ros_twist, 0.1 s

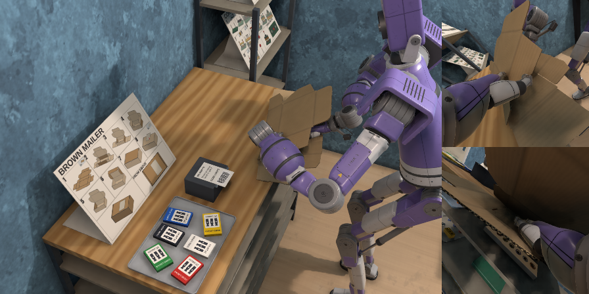R 353 -15 775, 32 11 -94, 89 29 34, 30, tips 55 104 74, 27 144 97, 4 154 101, -17 145 97. L 419 185 859, 0 -1 -100, -7 100 -1, 61, tips 73 -75 81, 24 -149 90, 4 -154 102, -18 -145 97. Base. Camera 66 1389 2067, 30 -66 -68, -91 -41 0

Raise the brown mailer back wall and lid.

right_twist: {linear: {x: 0.000, y: 0.000, z: 0.000}, angular: {x: 0.00, y: 0.00, z: 0.00}}
right_gripper: {position: 0.015}
right_thumb: {thumb_x: 0.000, thumb_y: 0.000, thumb_z: 0.000}
right_index: {index_x: 0.001, index_y: -0.003, index_z: 0.010}
right_middle: {middle_x: -0.008, middle_y: -0.010, middle_z: 0.011}
right_ring: {ring_x: 0.000, ring_y: 0.000, ring_z: 0.000}
left_twist: {linear: {x: 0.000, y: 0.000, z: 0.000}, angular: {x: 0.00, y: 0.00, z: 0.00}}
left_gripper: {position: 0.059}
left_thumb: {thumb_x: 0.000, thumb_y: 0.000, thumb_z: 0.000}
left_index: {index_x: 0.000, index_y: 0.000, index_z: 0.000}
left_middle: {middle_x: 0.000, middle_y: 0.000, middle_z: 0.000}
left_ring: {ring_x: 0.000, ring_y: 0.000, ring_z: 0.000}
cmd_vel: {linear: {x: 0.000, y: 0.000}, angular: {z: 0.00}}
